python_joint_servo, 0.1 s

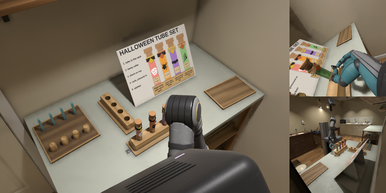R joints 32 38 -27 139 -24 -71 121, 364 -315 99, 99 3 -14, -3 -93 -36, 1, tips 15 28 90, 15 48 92, 5 36 57. Torso joints 597. Base. Camera -71 211 960, 55 -39 -74, -57 -82 0
arm.servo_j([0.560, 0.666, -0.469, 2.421, -0.420, -1.239, 2.108])
arm.gripper.move(0.001)
arm.move_thumb(0.015, 0.028, 0.090)
arm.move_index(0.015, 0.048, 0.092)
arm.move_middle(0.005, 0.036, 0.057)
torso.move(0.597)
base.move(0.000, 0.000, 0.000)

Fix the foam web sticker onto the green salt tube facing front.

arm.servo_j([0.555, 0.679, -0.423, 2.410, -0.353, -1.242, 2.140])
arm.gripper.move(0.000)
arm.move_thumb(0.015, 0.030, 0.090)
arm.move_index(0.015, 0.046, 0.091)
